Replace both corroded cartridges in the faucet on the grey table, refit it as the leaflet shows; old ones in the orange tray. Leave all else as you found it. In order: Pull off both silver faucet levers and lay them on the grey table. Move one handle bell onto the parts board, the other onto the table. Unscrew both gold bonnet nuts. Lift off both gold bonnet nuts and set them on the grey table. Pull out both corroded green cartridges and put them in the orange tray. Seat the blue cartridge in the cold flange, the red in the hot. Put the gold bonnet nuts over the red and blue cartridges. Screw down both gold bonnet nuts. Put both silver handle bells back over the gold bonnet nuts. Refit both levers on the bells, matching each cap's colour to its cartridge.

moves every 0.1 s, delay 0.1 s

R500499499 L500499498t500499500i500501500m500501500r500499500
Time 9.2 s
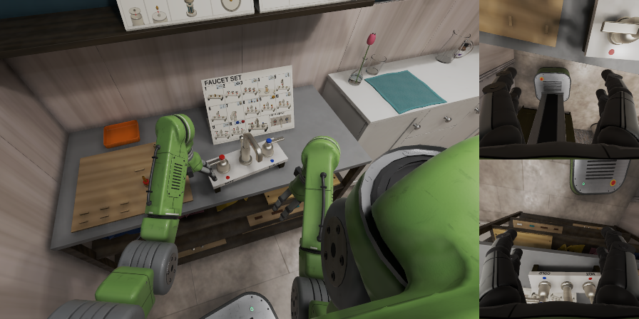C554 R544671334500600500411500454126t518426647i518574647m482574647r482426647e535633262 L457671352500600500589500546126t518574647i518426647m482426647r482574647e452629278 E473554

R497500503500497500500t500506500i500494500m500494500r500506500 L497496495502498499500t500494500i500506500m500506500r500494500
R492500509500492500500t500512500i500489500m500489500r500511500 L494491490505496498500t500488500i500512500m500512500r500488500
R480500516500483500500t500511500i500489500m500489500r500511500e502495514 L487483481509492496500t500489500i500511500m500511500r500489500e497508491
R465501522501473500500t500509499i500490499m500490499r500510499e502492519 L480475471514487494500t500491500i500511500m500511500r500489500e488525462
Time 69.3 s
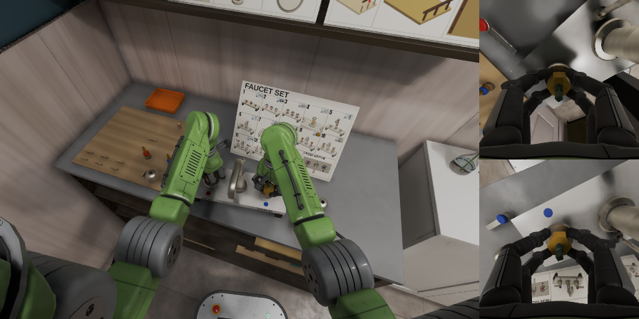C555 R522677347500600500417500556019t518482646i518517647m482518647r482483647e541617272 L472677357500600500564500423019t519516647i518481646m482482647r482517647e456614281 E506555

Rt500504501i500500499m500501500r500499500 Li500504500r500499499
Rt500502501 Lt500496499i500501500m500503499r500497499
Rt500503498i500492497m500492497r500508497 L500499499500499500500t500491498i500506498m500509497r500491497
R501500499500493500500t500506496i500486495m500486495r500513495 L500499499500492500500t500487496i500512495m500515494r500485494
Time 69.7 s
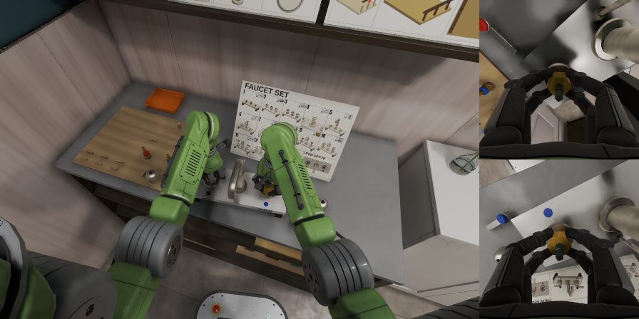C555 R522677347500600500417500556017t518485647i518517647m482518647r482482647e541617272 L472677357500600500564500423017t519516647i518483647m482482647r482517647e457614282 E506555

R500500499500483500500t500507497i500486496m500486495 L499499499501481500500t500486494i500516493m500518492r500482492
R500499499500468500500t500507497i500486495r500512496 L499499499501466500500m500518493r500483493e500502500
R501499499500456500500t500508497i500485495m500486495r500514495 L499499499500453500500
R501499499501451500500t500507497i500487496m500488496r500512496 L499498499500446500500t499488495m500517494
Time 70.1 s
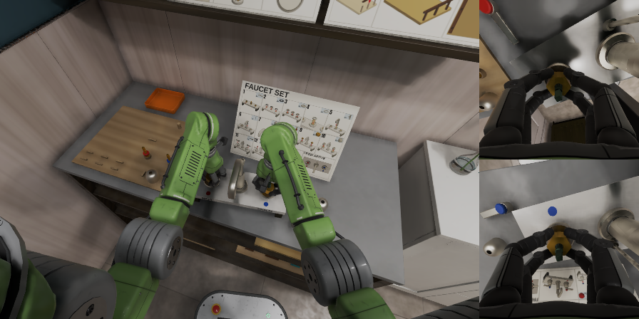C555 R522677347500600500405500533014t518485646i518515646m482516646r482484646e541618272 L472677357500600500582500443014t519514647i518484646m482484646r482515646e456614281 E506555

R500499499501450500500t500508497i500486495m500486495r500514495 L500499499500444500500
R500499499500450500500t500509497i500484494m500484494r500515495 L500499499500445500500
R500499499500449500500t500510496i500483493r500517494 L499499499500445500500
R500499499500449500500 L499499498500445500500
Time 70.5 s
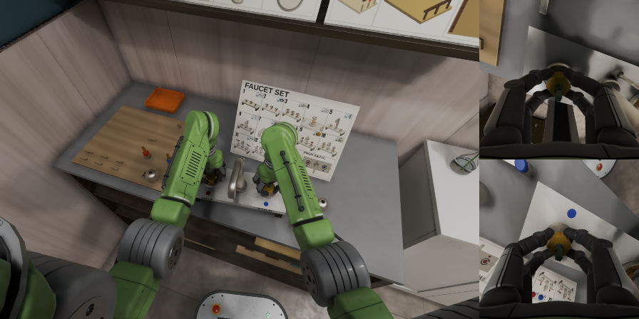C555 R522676347500600500408500461013t519485646i518515646m482515646r482484646e541621272 L472676357500600500598500520014t519514647i518484646m482484646r482514646e456617281 E506555

R500499499500450500500 L500499498500445500500
R500499499501450500500e499511502 L500499498500445500500e500504501
R500499499501450500500 L500499498500445500500
R500499499500449500500 L500499498500445501500
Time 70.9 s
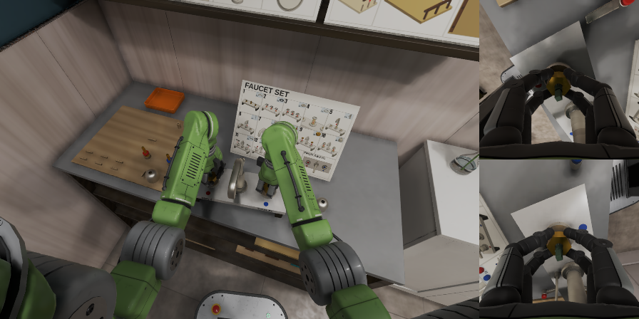C555 R522675347500600500468500405013t519486646i518515646m482515646r482484646e541624272 L472675357500600500544500590013t519514647i518484646m482484647r482515646e456620281 E506555

R500499499500449500500 L500499498500445500500
R500499498500450500500 L500499498500445500500
R499499498500450500500 L500499498500446500500
R499499498500449500500 L501498498500445500500
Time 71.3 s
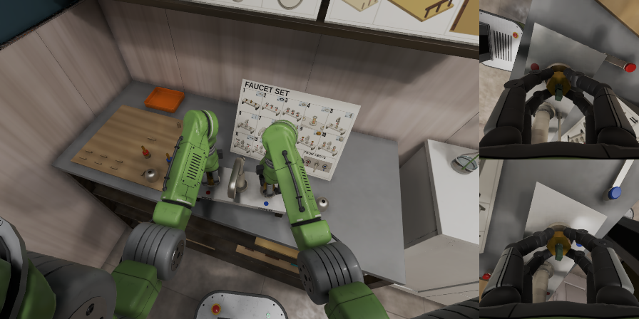C555 R522675347500600500541500409013t519486646i518515646m482515646r482484646e541627273 L472675357500600500465500594013t519514647i518484646m482484647r482515646e456624281 E506555

R500498498501451500500 L501498498500447500500
R500498498501461500500 L501498498500457500500
R499498498500471500500 L501498499500468500500
R499498498500475500500 L500498499500473500500
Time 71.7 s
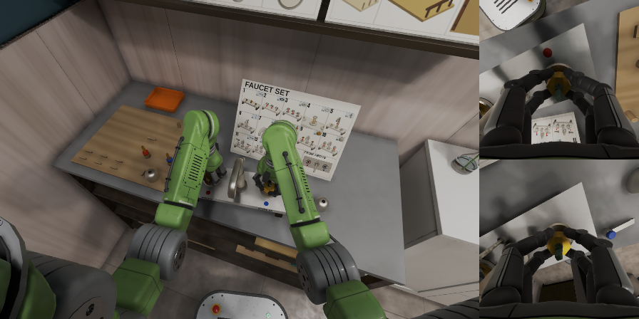C555 R522675347500600500585500447013t519486646i518515646m482515646r482484646e541628273 L472675357500600500416500554013t519514647i518484646m482484647r482515646e457626281 E506555

R500499498500477500500 L500498499500475500500
R500498498500485500500 L500497499500484500500
R500497498500494500500 L500496499500494500500
R500497498 L501496498
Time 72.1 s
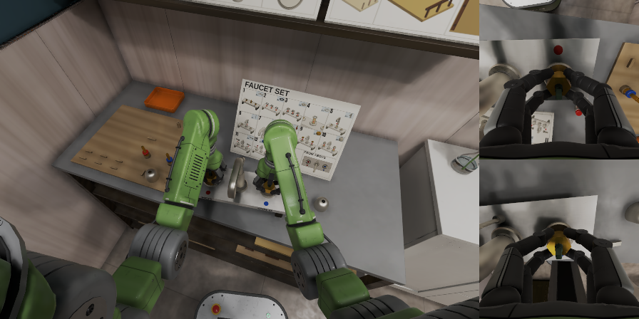C555 R522674347500600500597500476013t519486646i518515646m482515646r482484646e540637275 L472674357500600500403500522013t519514647i518484646m482484647r482514646e457627282 E506555

Ri501484494m501485494r501517493 L501498498500500500500
hold
hold
R500491500 L500491500
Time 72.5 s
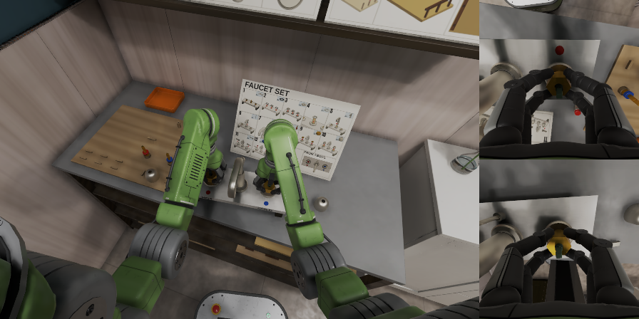C555 R522674347500600500597500477013t519486646i518515646m482515646r482484646e540637276 L472674357500600500402500521013t519513647i518484646m482484647r482514646e457627283 E506555

R500481500t499514493i501478490m501479490r501523489 L500481499t499484493i500521491m500523490r500478490
R500472499t499515493i501477490m501477490r501524489 L500471499t499483492i500523489m500524488r500476488
R500466498i501477489m501477489r501525488 L500466498m500525488r500476489
R505464497499505500500i501477489m501477489r501524488 L502465502
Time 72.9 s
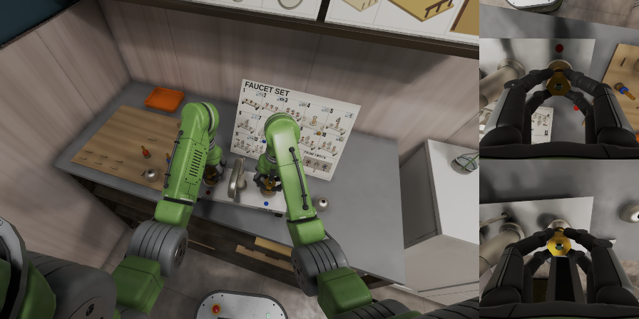C555 R522667347500600501597500477012t519486646i518514646m482515646r482484646e540633277 L472667357500600500402500521013t519513646i518484646m482484646r482514646e457624283 E506555

R514466497499515500500 L505467511
R527475498500526500500e504481500 L511476524e507474526
R542493498500534500500e515491493 L517494537e511482536
R549513497500538500500t499504498r500527488e517503490 L520514543500499500500e512493539
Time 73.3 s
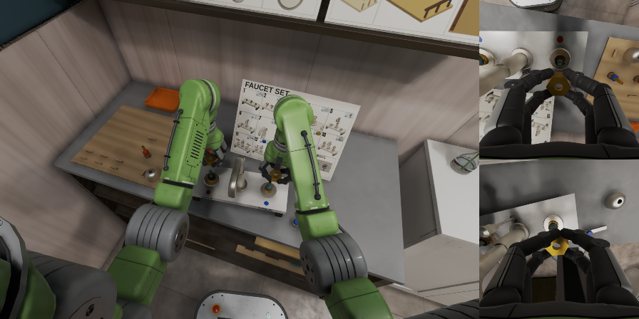C555 R530655347500600500587500451000t520496641i518508644m482512645r482481647e544621275 L475655365500600500402500521013t519513646i518484646m482484646r482514646e460614295 E506555

R546531496500540500500 L519531540
R537541496500540500500 L515541533
R528548496500540499500 L511549524
R519552496500540499500 L507553515
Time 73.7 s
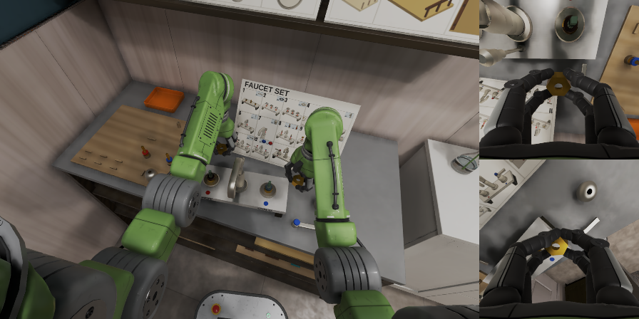C555 R546665345499600500552500414000t520497641i518507644m482512645r482481647e548624271 L481665379499600498402499521013t519513646i518484646m482484646r482514646e463613305 E506555

R511554497501540499500 L504555509
R506549498501535499500 L502551505502499499500
R503540499501527499500 L501541502
R501529499501518500500 L501530500
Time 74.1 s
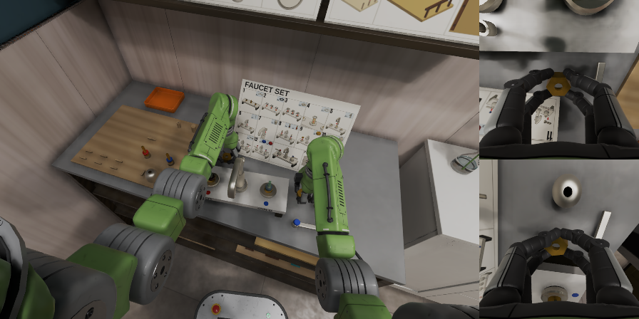C555 R553690344500600499492499400000t520497641i518507644m482512645r482481647e549633268 L484690385499600498402500520013t519513646i518484646m482485646r482514646e465617311 E506555

R499518499501508500500 L500520499
R499509499 L499511498
R499503499 L499504499
hold
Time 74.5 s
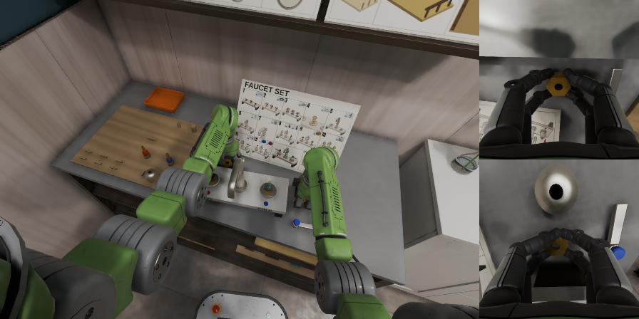C555 R553697344500600500480500402000t520497641i518507643m482512645r482481647e549634267 L484697385500600499402500520013t519513646i518484646m482485646r482514646e465618312 E506555

hold
hold
hold
R499502499500500500500t499501499i500486493m500482491r500526489 Lt499491497i500513495m500514495r500487495
Rt499493502i500497498m500493496r500515494 L500500499500499500500t500499500i500501500m500502500r500499500
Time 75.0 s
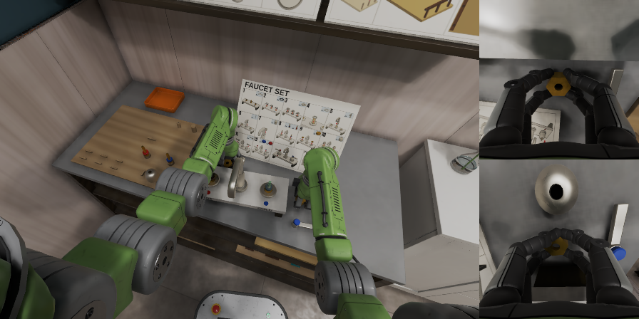C555 R553697345500600500480500402000t520497641i518507643m482512645r482481647e550635267 L484698385500600500402500520013t519513646i518484646m482484646r482514646e465618312 E506555

Rt499483505i500511502m500507501r500500499 Lt500501500i500499500m500499500r500501500
Rt498479506i500518503m500513502r500494500 L500500499500501500500t500501500i500499500m500499500r500501500
Rt499480505i500518503m500513502r500494500 L499500499500501500500t500502499i500498499m500498499r500501499
Rt498487502i500510502r500494500 Li500498500m500498500r500502500
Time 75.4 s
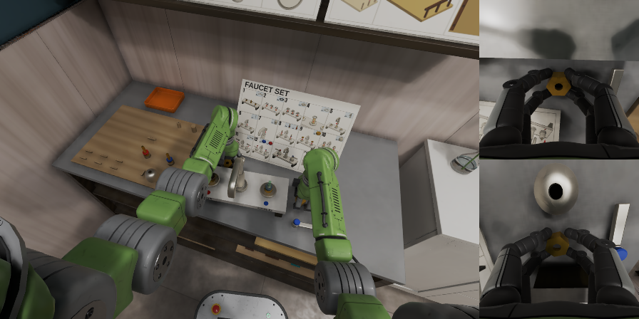C555 R553698345500600500480500402025t519479646i518519646m482520646r482478646e549635267 L484698385500600500402500520017t519515647i518482646m482483647r482516647e465618312 E506555

Rt499494500r500497500 Lt499510500i500492500m500492500r500508500
R499498498m500503500 L500498498t499510500i500490500m500490500r500509500
R499491499t500501500i500499500m500499500r500501500 L500492498t499507500i500494500m500490500r500509500
R500481499500503500500t500507498i500492498m500491498r500508498 L500482499t500502500i500499501m500496500r500504500
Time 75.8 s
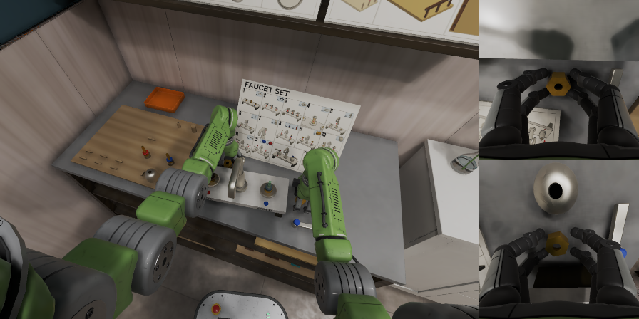C555 R553697344500600500480500402039t518471647i518526647m482527647r482474646e549635267 L484697385500600500402500520035t519525646i518474646m482475646r482524646e465618311 E506555

R498465500500517500500t500513497i500483495m500482495r500516496 L499467498m500501500r500501500
R496451500500532500500t500501500i500500499m500499500r500501500 L498454496r500499500
R490445501499541500500t500497502i500507502m500507502r500493502 L496447492i500501500m500502500
R484444502499545500500t500495502 L495445488
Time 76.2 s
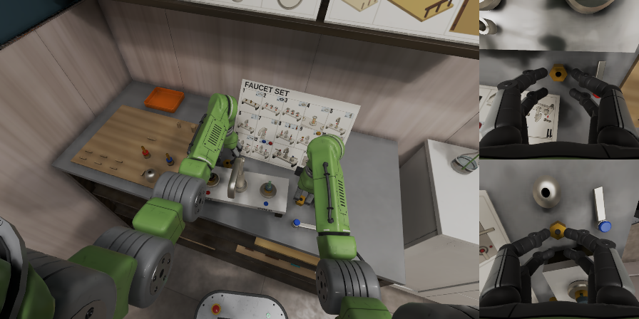C555 R552681345500600501451501413024t518478646i518518644m482517645r482482645e549630267 L484682384500600501402500520035t519526647i518474647m482474646r482526646e465618309 E506555

R476447505499547500500 L492447482
R468452507499547500500 L488452475
R458462509499546501500i500501500e488470516 L483460467e496495492
R452473510500545501500 L481471461
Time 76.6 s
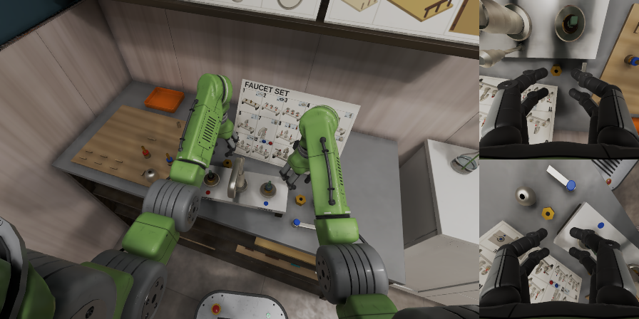C555 R538659348500600500404500472034t518475647i518525647m482524647r482475647e545614273 L479659374500600501402500520035t519526647i518475647m482474646r482525646e461616300 E506555

R455490509500540500500 L482489463
R464503507500532500500 L485504469
R479511504500519501500 L492511482
R493513501500508501500 L498513494
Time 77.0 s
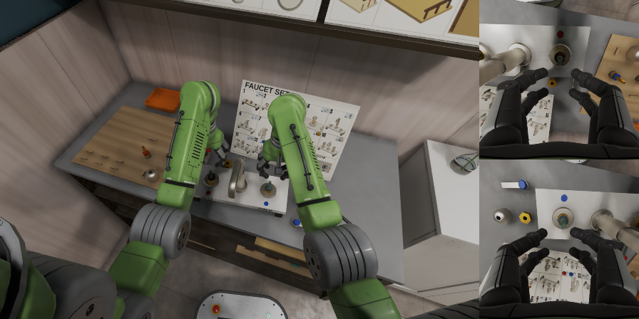C555 R523659352501600500402501518034t518475647i518525647m482525647r482475647e540610278 L473659362500600501402500520035t519526647i518475647m482474646r482525646e458620290 E506555

R501509500 L500509499
L501503499
hold
hold
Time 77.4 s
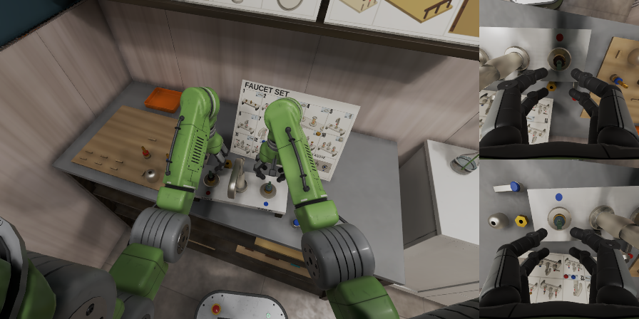C555 R523661351500600500402500520034t518475647i518525647m482525647r482475647e540611277 L473661361500600500402500520035t519526647i518475647m482474646r482525646e458621289 E506555

hold
hold
R500509499500501500500t500506500i500495500m500495500r500505500 L500508499t500495500i500505500m500504500r500496500e499499499
R500517498 L500516499e499502497
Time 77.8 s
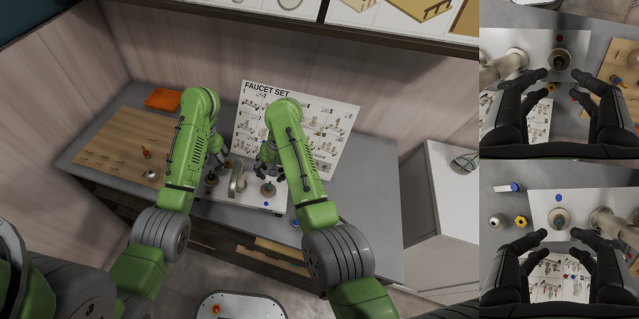C555 R523662351500600500402500520032t518476647i518524647m482524647r482476647e540612277 L473662361500600500402500520033t519524647i518476647m482475646r482525646e458621289 E506555

R500517498t500506500i500495500m500495500r500505500 L500518499t500495500i500505500m500504500r500496500
R500513499t500506500i500495500m500495500r500505500 L500514499t500495500i500505500m500504500r500496500
R500507499t500506500i500495500m500495500r500505500 L499507499t500495500i500505500m500504500r500496500
Rt500506500i500495500m500495500r500505500 Lt500495500i500505500m500504500r500496500
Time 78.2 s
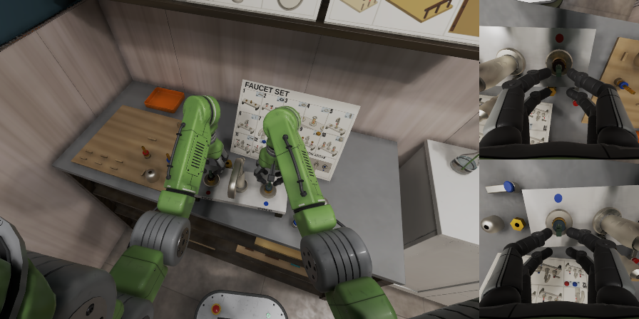C555 R523668351500600499402500520019t518484647i518518647m482518647r482481647e540614277 L473668361500600500402500520021t519518647i518481647m482480646r482520646e458623288 E506555

Rt500506500i500495500m500495500r500505500 Lt500495500i500505500m500504500r500496500
Rt500506500i500495500m500495500r500505500 Lt500495500i500505500m500504500r500496500
Rt500506500i500495500m500494500r500505500 Lt500495500i500505500m500504500r500496500
Rt500506500i500494500m500494500r500505500 Lt500495500i500506500m500504500r500495500
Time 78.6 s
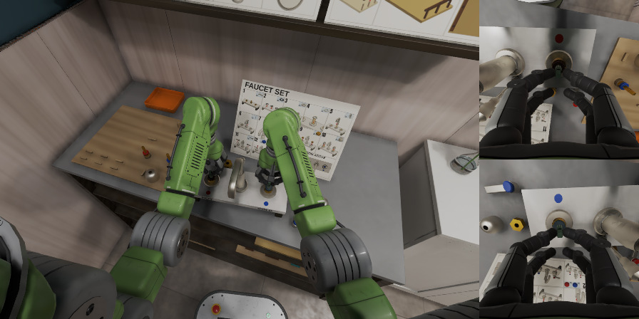C555 R523668351500600500402500520006t518491647i518513647m482511647r482488647e540614277 L473668361500600500402500520007t519511647i518487647m482485646r482515646e458623288 E506555

Rt500501499i500499499m500494500r500505500 Lt500495500i500506500m500504500r500495500
R500500499m500495500r500505500 Lt500501500i500501499m500504500r500495500
Rt500504498i500496498m500498499r500501499 Lt500501499m500504500r500495500
Rt500511496i500487495m500491495r500509495 Lm500505500r500495500
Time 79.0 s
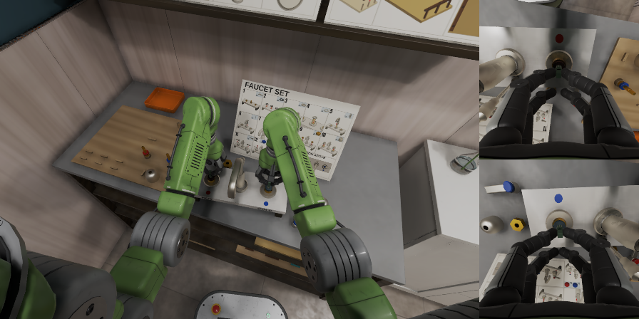C555 R523668351500600500402500520006t518491647i518513647m482506647r482492647e540614277 L473668361500600500402500520006t519510647i518488648m482489646r482510647e458623288 E506555

Rt500517493i500478491m500482490r500518490 Lm500505500r500495500
Rt500519490i500472486m500477486r500523487 Lm500505500
Rm500478487r500522488 Lt500497499i500506498m500504498r500495498
Lt500490496i500515494m500513493r500486493
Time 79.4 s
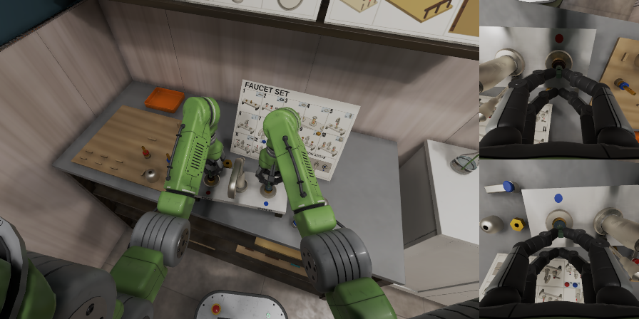C555 R523668351500600500402500520002t518494647i518512647m482504645r482494645e540614276 L473668361500600500402500520007t519511646i518488647m482493647r482506647e458623288 E506555

Lt500484493i500523489m500521488r500478487
Lt500484492i500523488m500522487r500477486
R500498499 L500498499t500483492i500524488m500523488
R500496499 L500496499t500484492
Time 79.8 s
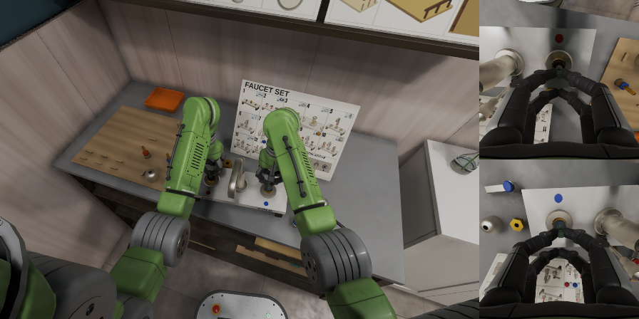C555 R523668351500600500402500520002t518494647i518512647m482504645r482494645e540614276 L473668361500600500402500520002t519509646i518491646m482494646r482504646e458623288 E506555

R500489499 L500489499m500522488
R500481499 L501481499i500524487m500522487
R501473499 L501473499
R503469496 L500469496
